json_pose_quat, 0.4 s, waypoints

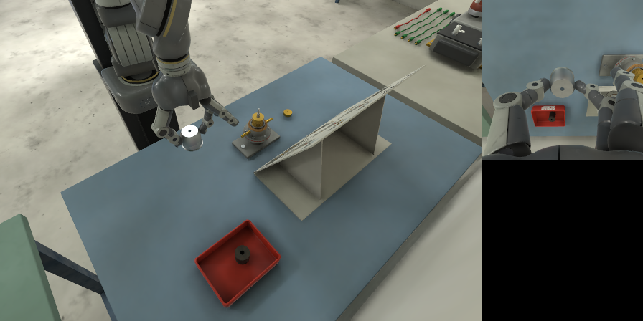R 456 -15 171, 1 0 -100, 0 100 0, 46, tips 0 -36 176, 30 95 176, 0 33 178, -30 108 170. Camera 878 -164 631, -49 35 -80, 57 82 1
{"arm": {"position": [0.456, -0.015, 0.171], "rotation": [0.003, -0.001, 1.000, 0.000], "gripper": 0.046, "thumb": [0.000, -0.036, 0.176], "index": [0.030, 0.095, 0.176], "middle": [0.000, 0.033, 0.178], "ring": [-0.030, 0.108, 0.170]}}

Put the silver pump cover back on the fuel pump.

{"arm": {"position": [0.455, 0.028, 0.205], "rotation": [-0.001, -0.005, 1.000, 0.001], "gripper": 0.031, "thumb": [0.000, -0.027, 0.174], "index": [0.030, 0.094, 0.176], "middle": [0.000, 0.021, 0.175]}}
